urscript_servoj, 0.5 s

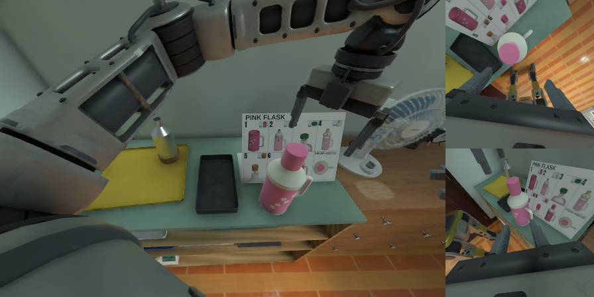R joints 70 70 -68 86 -37 75 -78, 460 -263 319, 6 87 -48, 100 -7 0, 42. L joints 107 8 -85 79 -75 100 -129, 432 -24 373, 0 0 -100, -39 -92 0, 110. Torso joints 488. Base. Head 28 43. Camera 113 39 566, 65 34 -68, 47 -88 0
servoj([1.2256, 1.2291, -1.1891, 1.5018, -0.6542, 1.3167, -1.3697]) # right
rq_move(157) # right
servoj([1.8615, 0.1335, -1.4899, 1.3851, -1.3044, 1.7395, -2.2565]) # left
rq_move(0) # left
set_torso([0.488])
set_base([0.000, 0.000, 0.0000])
set_head([0.4900, 0.7497])

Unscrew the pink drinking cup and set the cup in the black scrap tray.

servoj([1.0757, 1.0256, -1.2410, 1.4313, -0.7321, 1.1085, -1.4661]) # right
servoj([1.7467, 0.1740, -1.5296, 1.3477, -1.4208, 1.6816, -2.7872]) # left
rq_move(70) # left
set_base([0.000, 0.000, 0.0003])
set_head([0.4882, 0.7491])
